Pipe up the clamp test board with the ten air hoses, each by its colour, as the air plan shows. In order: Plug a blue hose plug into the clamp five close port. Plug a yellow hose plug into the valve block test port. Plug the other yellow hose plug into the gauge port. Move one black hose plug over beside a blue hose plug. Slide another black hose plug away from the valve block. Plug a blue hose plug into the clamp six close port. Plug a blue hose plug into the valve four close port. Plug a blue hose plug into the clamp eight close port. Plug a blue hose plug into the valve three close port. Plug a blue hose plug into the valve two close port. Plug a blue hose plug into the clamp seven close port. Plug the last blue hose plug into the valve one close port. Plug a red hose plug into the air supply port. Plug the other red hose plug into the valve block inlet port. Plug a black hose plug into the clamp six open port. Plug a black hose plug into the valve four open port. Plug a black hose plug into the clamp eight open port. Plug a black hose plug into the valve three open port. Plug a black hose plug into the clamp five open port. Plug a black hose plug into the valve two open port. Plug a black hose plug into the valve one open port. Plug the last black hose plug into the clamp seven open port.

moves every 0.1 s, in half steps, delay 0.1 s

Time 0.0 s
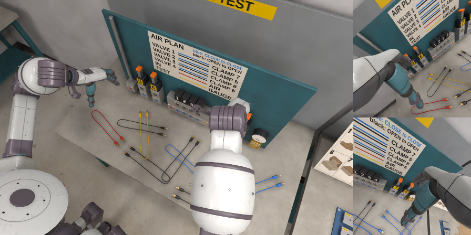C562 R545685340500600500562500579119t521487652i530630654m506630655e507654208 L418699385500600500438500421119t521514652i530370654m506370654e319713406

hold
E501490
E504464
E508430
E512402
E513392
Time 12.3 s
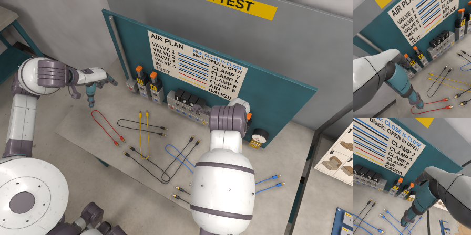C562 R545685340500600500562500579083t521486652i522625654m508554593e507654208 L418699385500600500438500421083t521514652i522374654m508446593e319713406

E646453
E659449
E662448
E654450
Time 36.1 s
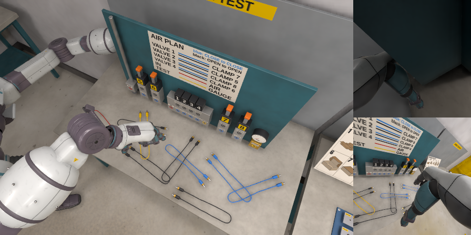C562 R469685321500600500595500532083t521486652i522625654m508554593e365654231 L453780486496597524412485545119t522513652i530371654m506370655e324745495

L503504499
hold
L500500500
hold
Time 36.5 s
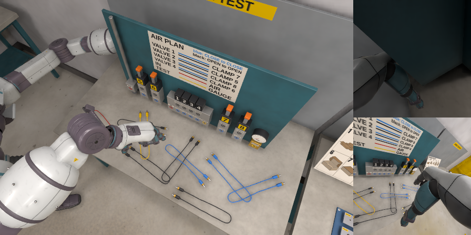C562 R469685321500600500595500532083t521486652i522625654m508554593e365654231 L453781486496597524412485546119t522513652i530371654m506370655e324745495

hold
L496500501
L490500503
L487500508
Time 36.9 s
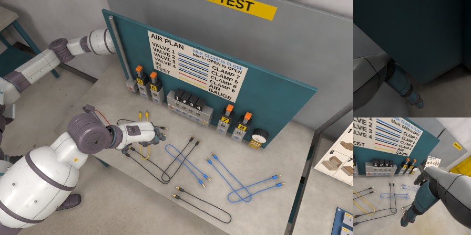C562 R469685321500600500595500532083t521486652i522625654m508554593e365654231 L452781486496597524412485546119t522513652i530371654m506370655e323746495

L483502513499498502500
L482502515
L480502514
L483500513
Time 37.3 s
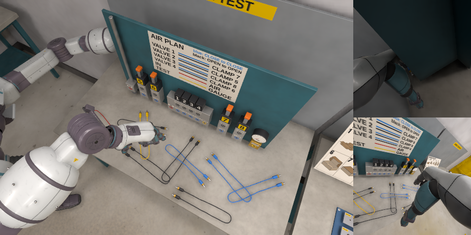C562 R469685321500600500595500532083t521486652i522625654m508554593e365654231 L448781489495597524412485545119t522513652i530371654m506370655e320746497

L482500515
L484502516e482494511
L484502516
L485500514
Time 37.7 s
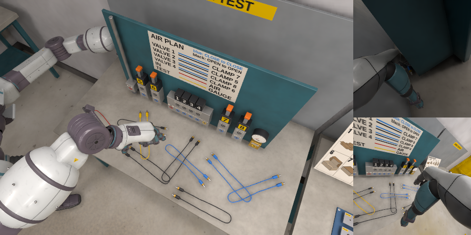C562 R469685321500600500595500532083t521486652i522625654m508554593e365654232 L445781492495597524412485545119t522513652i530371654m506370655e317745499

L484500516
L484502516
L483502513i500498499
L482502511
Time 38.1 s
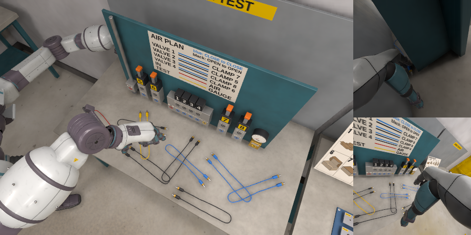C562 R469685321500600500595500532083t521486652i522625654m508554593e365654232 L442781495495597524412485545119t522513652i530371654m506370654e313745501

L481502512
L481500512
L483500511i500496499
L489500507i500495498
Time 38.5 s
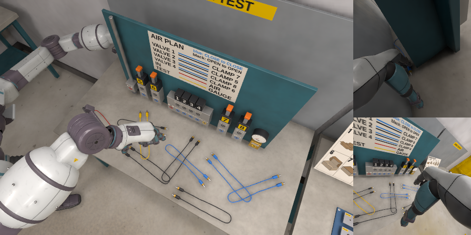C562 R469685321500600500595500532083t521486652i522625654m508554593e365654232 L438781497495597524412485545119t522514652i530372654m506370655e309746502

L494500504i500495498
Li500499500
L499500502i500501501
hold
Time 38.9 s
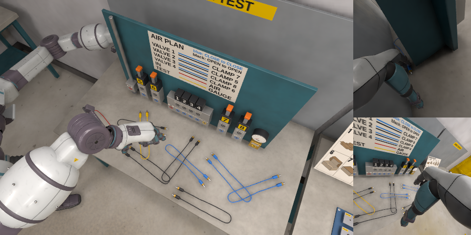C562 R469685321500600500595500532083t521486652i522625654m508554593e365654232 L437781498495597524412485545119t522514652i530368653m506370655e309746503

hold
hold
hold
L497500501
L489500507
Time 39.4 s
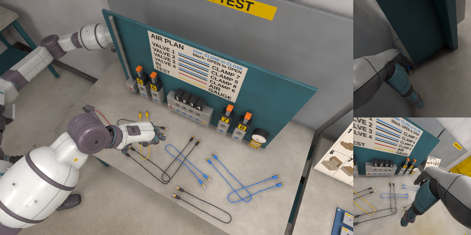C562 R469685321500600500595500532083t521486652i522625654m508554593e365654232 L437781498495597524412485545119t522514652i530372654m506370655e309746503

L476500513
L461500521501502498500
L452498522
L448498522500498500500
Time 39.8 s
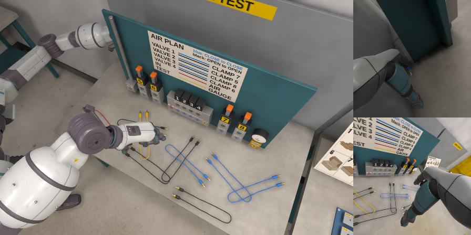C562 R469685321500600500595500532083t521486652i522625654m508554593e365654232 L430781501496597524412485545119t522514652i530372654m506370655e301746506

L452500517499492502500
L458500511497484503500e459490514
L465498505494476504500
L466498499492472504500
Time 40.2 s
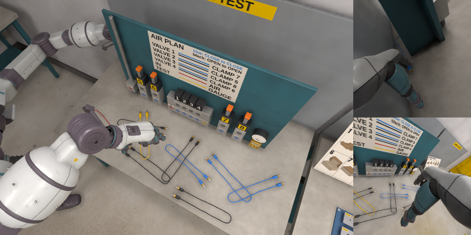C562 R469685321500600500595500532083t521486652i522625654m508554593e365654232 L421781504493597522408485536119t522514652i530372654m506370655e293744508

L468500495493470502500
L468502495493470502500
L468502493493472502500
L467504493493472502500
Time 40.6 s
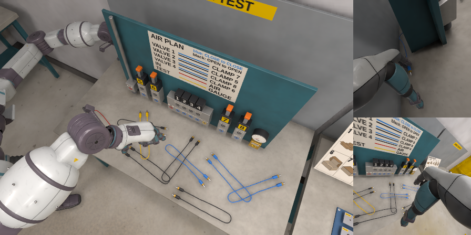C562 R469685321500600500595500532083t521486652i522625654m508554593e365654232 L415781502488598515403485517119t522514652i530372654m506369654e286744510

L467504491493472502500
L468502489493470502500
L468502489495470502500
L469502485494472500500i500497499
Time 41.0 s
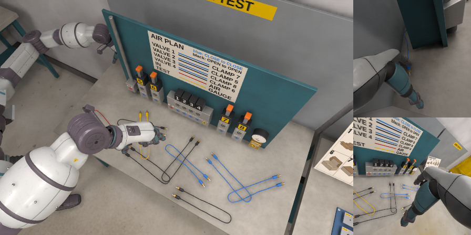C562 R469685321500600500595500532083t521486652i522625654m508554593e365654232 L408781500485599508401485497119t522514652i530372654m505369654e280744511

L469502485494472500500e471490505
L468502483494472500500
L468502483494472500500m501502500
L469502479494472500500
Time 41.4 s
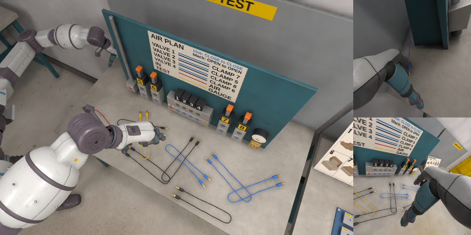C562 R469685321500600500595500532083t521486652i522625654m508554593e365654232 L401781496485599501403486478119t522514652i530369653m506369654e273742512

L470500475494472500500
L472500471496470501500
L474500470496470501500i499500500
L476500471497470501500i499501500
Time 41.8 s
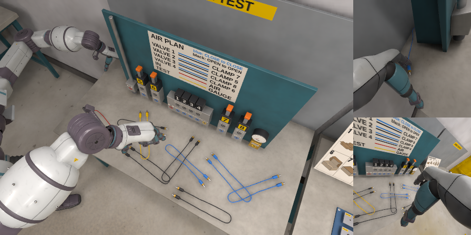C562 R469685321500600500595500532083t521486652i522625654m508554593e365654232 L396781490487599494410485459119t522514652i530369653m506370654e269742512

L477502469499472502500m500501501
L479502468499472502500
L482502466500472500500
L484502465499470502500e515498499
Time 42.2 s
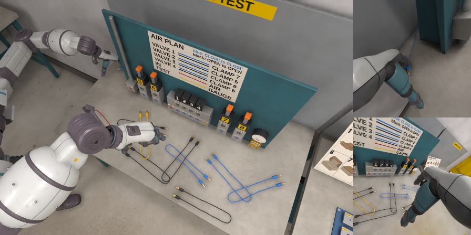C562 R469685321500600500595500532083t521486652i522625654m508554593e365654232 L392781484489599491420486441119t522514652i530370653m506369655e269742512

L486502466499470502500m501502500
L491500465499470502500
L491502463499472502500
L496500463499472502500
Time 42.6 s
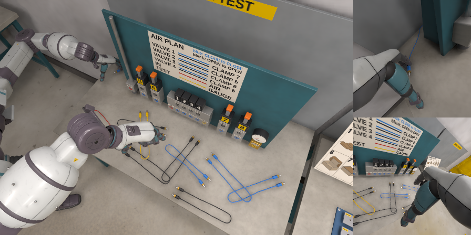C562 R469685321500600500595500532083t521486652i522625654m508554593e365654232 L389781477491599489435485426119t522514652i530370653m506370654e273743512

L496502463499472502500
L497502461499474502500
L492502457501476503500i500501500
L485502452m500500501
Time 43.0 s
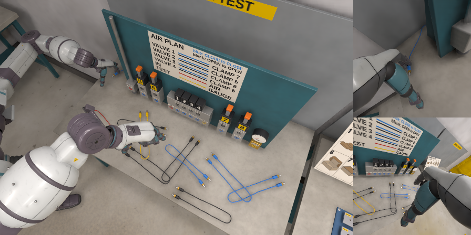C562 R469685321500600500595500532083t521486652i522625654m508554593e365654232 L388781469493599487450486415119t522514652i530370653m506370654e281745511

L477504450499496502500i500502500e515500499
L473502450i500504501
L473500450i499506502
L475500456i499507502m501501500
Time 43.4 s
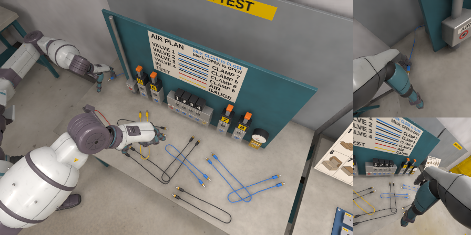C562 R469684321500600500595500532083t521486652i522625654m508554593e365654232 L383781459494599488452486414119t522514652i530373654m506370655e283745511

L479502463i499507502
L482502473i499507502
L488500479m500500499
L493500489i500496499
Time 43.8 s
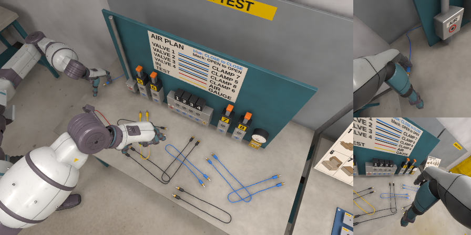C562 R469685321500600500595500532083t521486652i522625654m508554593e365654232 L379781452493599487452485414118t522514652i529381656m506370655e284746510

Li500491498
Li501490498
hold
hold
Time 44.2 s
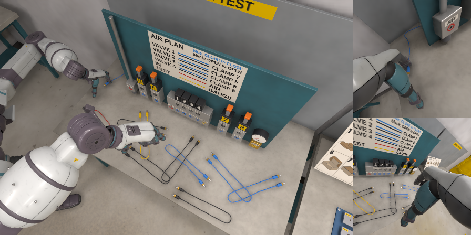C562 R469685321500600500595500532083t521486652i522625654m508554593e365654232 L379781452493599487452485414119t522514652i530372654m506370654e285746510

Lm499499501
L498500495i500498499
L493500485
L486502474e507492498
L481502464m500501500e511480499
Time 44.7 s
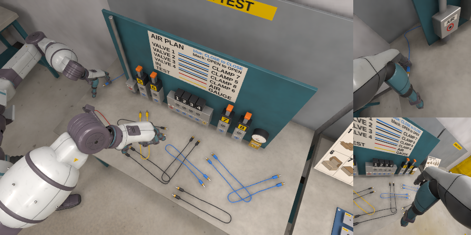C562 R469685321500600500595500532083t521486652i522625654m508554593e365654232 L378781450493599487452485414119t522514652i530375655m505368655e286745510

L479500461497498501500m500502500e513472500
L481500462m500502500e515472501
L487500470m500502500e511472499
L489500477
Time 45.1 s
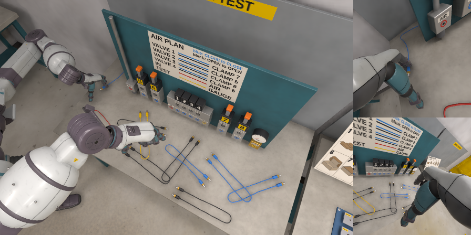C562 R469685321500600500595500532083t521486652i522625654m508554593e365654232 L374781443493599487452485413119t522514652i530375655m505369654e288740510

L492500487e504484499
hold
Li500495498
hold
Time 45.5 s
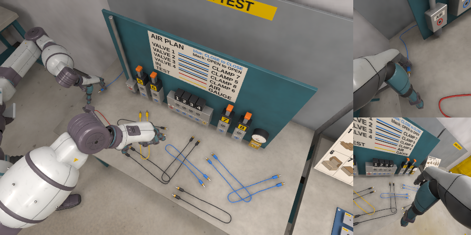C562 R469685321500600500595500532083t521486652i522625654m508554593e365654232 L373781440493599486452484413119t522514652i530375655m505370654e289738510

L500500500m501500500
L502492501
L506480502e503486499
L506466506500506500500e493466502
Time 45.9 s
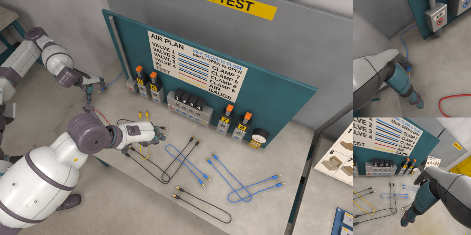C562 R469685321500600500595500532083t521486652i522625654m508554593e365654231 L373780440493599486452484413119t522514652i530375655m506370654e289737510

L504458512500520500500
L499460515500528500500
L497464516500528500500e463480509
L495472515500522500500
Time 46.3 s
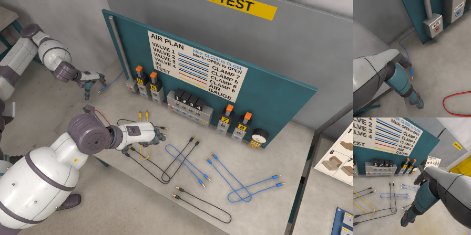C562 R469685321500600500595500532083t521486652i522625654m508554593e365653231 L374772443490599487441484421119t522514652i530375655m506370654e284731511

L496480511500516500500
L496488507498510499500
hold
hold
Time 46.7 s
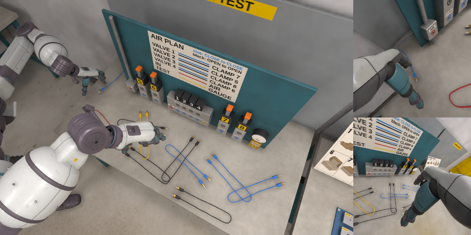C562 R469684321500600500595500532083t521486652i522625654m508554593e365654232 L373769445489599488433484427119t522514652i530375655m506370654e279730512

hold
hold
Li500495498m500501500
Li498495498m499518500
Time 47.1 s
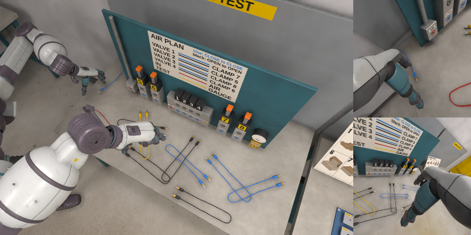C562 R469685321500600500595500532083t521486652i522625654m508554593e365654232 L373769445489599488433484427119t522514652i530375655m506370654e279730512

Li495495498m500556481
Li493495498m501566457
Li494496498m503551443
Lm502521459
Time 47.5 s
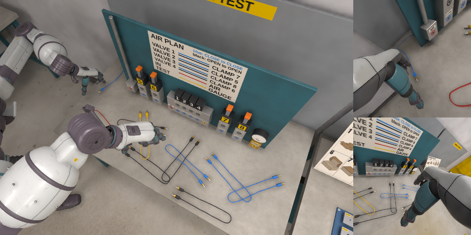C562 R469685321500600500595500532083t521486652i522625654m508554593e365654232 L373769445489599488433484427090t522514652i524372654m507434624e279730512

hold
Li500499500m500501494
hold
Lm500500499
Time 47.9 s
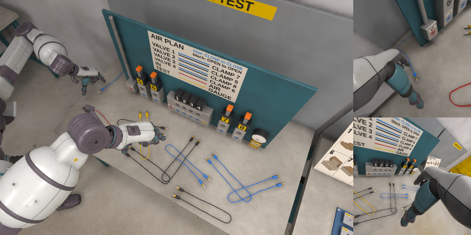C562 R469685321500600500595500532083t521486652i522625654m508554593e365654232 L373769445489599488433484427085t522514652i522370653m508446594e279730512

L502500501498504499500t500497501i500503501
L504500501494510498500t499494501i499505501
L504502506490518499500t499491501i499508501
L504504508486524497500t500490500i500509500
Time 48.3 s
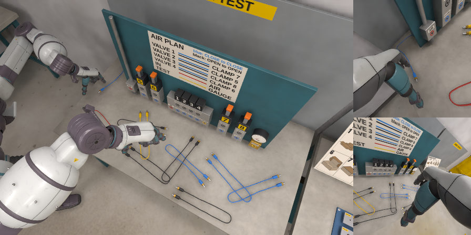C562 R469685321500600500595500532083t521486652i522625654m508554593e365654232 L373769445489598486430483431077t522509653i521378655m508446593e276730512

L502504507482526496500t500489500i500507499
L503504510481528494500t500489500
L503506510480528495500t500489500i500505499
L505508510480528495500t500489500i500507500
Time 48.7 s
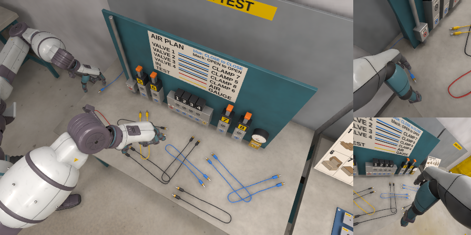C562 R469685321500600500595500532083t521486652i522625654m508554593e365654232 L374770446488597477418478448058t521495653i521388655m508446593e266732513

L506508508480528495500t500489500i500510500
L506508508480528495500t500489500i500511500
L506504508481528494500t500490500i500511500
L505504510483528494500t500491500i500511500
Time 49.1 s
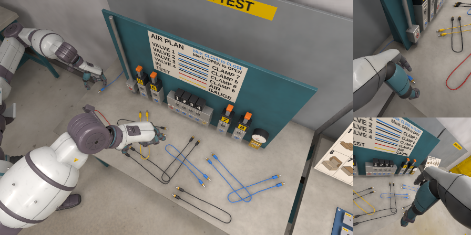C562 R469685321500600500595500532083t521486652i522625654m508554593e365654232 L375771447485594468409474469039t521482653i521400655m508446593e259733513

L505504510482528496500t500491500i501511500e477498499
Re500498500 L506506508480526495500t500491500i501511500
L506506508480526495500t500491500i501511500e487500500
L503510510480528495500t500492500i500505500
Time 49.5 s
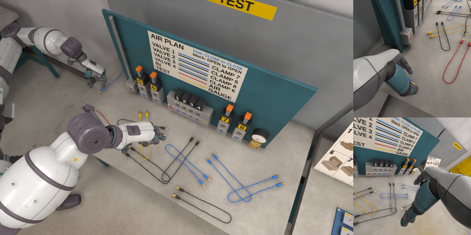C562 R468684321500600500595500532083t521486652i522625654m508554593e366654231 L376772448481590460404475490021t521471653i522413655m508446593e255734513

L507502511481528494500t500497500i500505500
L503506510482528496500t500497500i500503500
L506504508482528496500t500494498i501509498m500500499
L508504507482528496500t500499500i500501500m500500499
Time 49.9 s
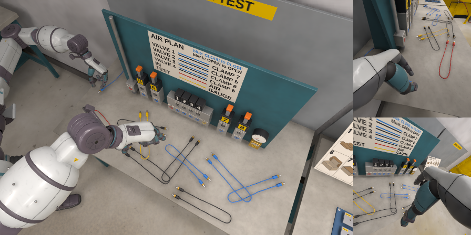C562 R469684321500600500595500532083t521486652i522625654m508554593e365654231 L376773450475585454403478513012t521466653i523420655m508446593e256735513

L508506507482526496500t500499500m500501500
L506506506482528498500t500502501m500500501
L504506506482528498500
L506508506482528496500
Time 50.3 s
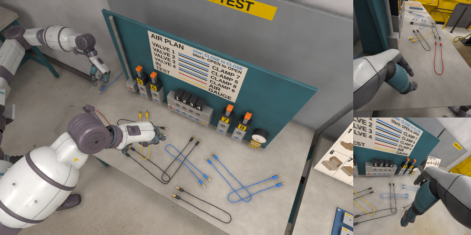C562 R469685321500600500595500532083t521486652i522625654m508554593e365654231 L377773451467580449407484534011t521464653i523420655m508446593e262738513

L508508507482528496500
L508508507482528496500
L509506505484526499500
L507506504485524499500e539512497
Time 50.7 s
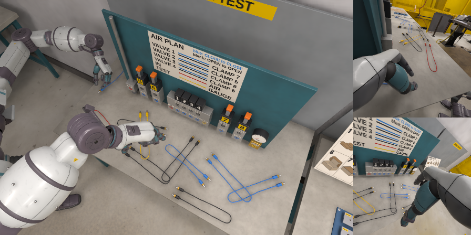C562 R469685321500600500595500532083t521486652i522625654m508554593e365654232 L378774453460574447416492553011t521465653i523420655m508446593e269743512

L505504504488520498500
L503502503492514497500
L501502503496508501500
L502502501497504501500
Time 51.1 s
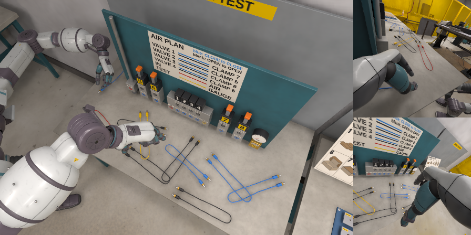C562 R469685321500600500595500532083t521486652i522625654m508554593e365654232 L379775453454571447423498563011t521465653i523420655m508446593e274744512

hold
L500500500
hold
hold
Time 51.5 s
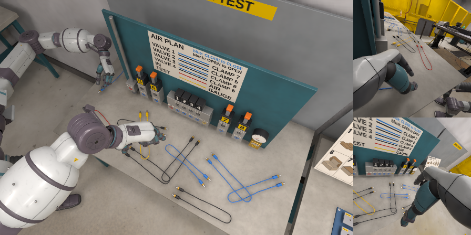C562 R469685321500600500595500532083t521486652i522625654m508554593e365654232 L379775453453570447423498564011t521465653i523420655m508446593e275744512

E502501
E519509
E547521
E577534
E593541
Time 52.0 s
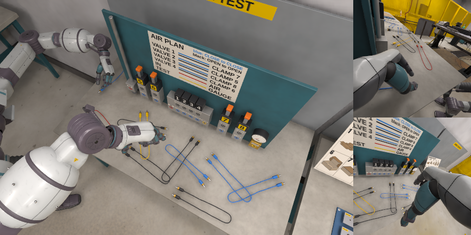C562 R469685321500600500595500532083t521486652i522625654m508554593e365654232 L379775453453570447423498564011t521465653i523420655m508446593e275744512

E586538
E559526
hold
hold
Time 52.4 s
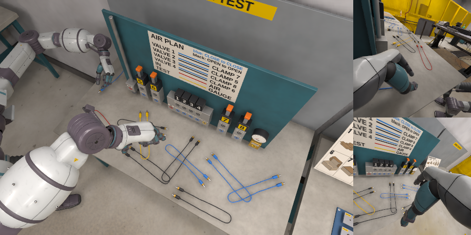C562 R469685321500600500595500532083t521486652i522625654m508554593e365654232 L379775453453570447423498564011t521465653i523420655m508446593e275744512

hold
hold
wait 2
L501506499
L501514499
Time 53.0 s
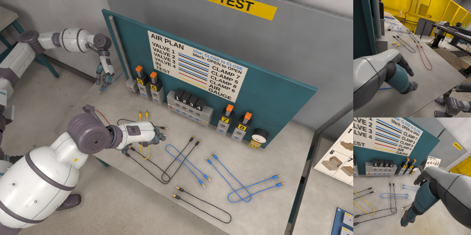C562 R469685321500600500595500532083t521486652i522625654m508554593e365654232 L379775453453570447423498564011t521465653i523420655m508446593e275744512

L500522500500502500500
L500524503
L501526501
L500526500
